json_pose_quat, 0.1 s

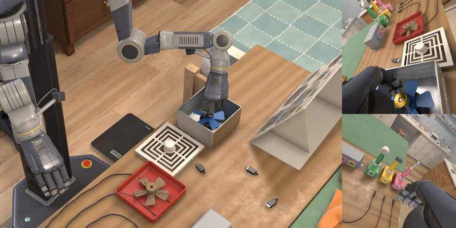R 386 -356 304, 0 0 -100, 96 -29 0, 62, tips 14 8 125, 21 85 125, 4 86 125, -12 86 122, -28 88 109. L 469 265 83, 0 1 -100, -42 91 1, 21, tips 17 -28 124, 24 -64 125, 6 -64 125, -10 -42 56, -22 -41 51. Base. Camera 1098 -906 1465, -38 57 -73, 82 58 2
{"right": {"position": [0.386, -0.356, 0.304], "rotation": [0.000, 0.804, 0.595, 0.002], "gripper": 0.062, "thumb": [0.014, 0.008, 0.125], "index": [0.021, 0.085, 0.125], "middle": [0.004, 0.086, 0.125], "ring": [-0.012, 0.086, 0.122], "little": [-0.028, 0.088, 0.109]}, "left": {"position": [0.469, 0.265, 0.083], "rotation": [0.003, -0.215, 0.977, 0.005], "gripper": 0.021, "thumb": [0.017, -0.028, 0.124], "index": [0.024, -0.064, 0.125], "middle": [0.006, -0.064, 0.125], "ring": [-0.010, -0.042, 0.056], "little": [-0.022, -0.041, 0.051]}, "base": [0.000, 0.000, 0.000]}

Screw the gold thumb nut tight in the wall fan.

{"right": {"position": [0.386, -0.356, 0.303], "thumb": [0.015, 0.008, 0.125], "index": [0.021, 0.086, 0.125]}, "left": {"position": [0.470, 0.266, 0.084], "rotation": [0.001, 0.020, 1.000, -0.001], "gripper": 0.006, "thumb": [0.015, -0.051, 0.116], "index": [0.022, -0.051, 0.121], "middle": [0.006, -0.053, 0.121], "ring": [-0.011, -0.043, 0.056], "little": [-0.021, -0.041, 0.051]}}
